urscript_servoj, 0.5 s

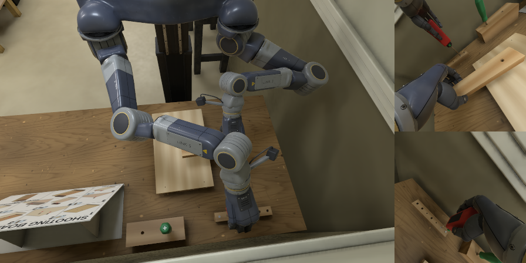R joints -18 83 -56 44 36 -81 38, 616 149 201, -3 -2 -100, 97 26 -3, 35, tips 15 21 124, 22 71 126, 4 70 126, -12 69 122, -28 65 110. L joints 56 75 -90 135 43 -91 74, 385 156 133, 0 0 -100, -100 0 0, 33, tips 14 -22 124, 20 -70 125, 3 -70 125, -13 -70 122, -27 -66 109. Torso joints 600. Base. Camera 669 5 819, -46 7 -89, 11 99 2
servoj([-0.3160, 1.4496, -0.9713, 0.7757, 0.6369, -1.4098, 0.6715]) # right
rq_move(161) # right
set_thumb([0.015, 0.021, 0.124]) # right
set_index([0.022, 0.071, 0.126]) # right
set_middle([0.004, 0.070, 0.126]) # right
set_ring([-0.012, 0.069, 0.122]) # right
set_little([-0.028, 0.065, 0.110]) # right
servoj([0.9849, 1.3012, -1.5700, 2.3565, 0.7476, -1.5907, 1.2832]) # left
rq_move(167) # left
set_thumb([0.014, -0.022, 0.124]) # left
set_index([0.020, -0.070, 0.125]) # left
set_middle([0.003, -0.070, 0.125]) # left
set_ring([-0.013, -0.070, 0.122]) # left
set_little([-0.027, -0.066, 0.109]) # left
set_torso([0.600])
set_base([0.000, 0.000, 0.0000])

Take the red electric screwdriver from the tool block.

servoj([-0.3169, 1.4433, -0.9717, 0.7680, 0.6350, -1.4003, 0.6685]) # right
rq_move(201) # right
set_thumb([0.019, 0.067, 0.104]) # right
set_index([0.020, 0.044, 0.117]) # right
set_middle([0.004, 0.054, 0.120]) # right
set_ring([-0.012, 0.060, 0.119]) # right
set_little([-0.027, 0.065, 0.110]) # right
servoj([0.9866, 1.3009, -1.5688, 2.3543, 0.7495, -1.5878, 1.2806]) # left
rq_move(206) # left
set_thumb([0.017, -0.066, 0.105]) # left
set_index([0.020, -0.043, 0.115]) # left
set_middle([0.005, -0.055, 0.120]) # left
set_ring([-0.013, -0.064, 0.121]) # left
set_little([-0.028, -0.066, 0.109]) # left
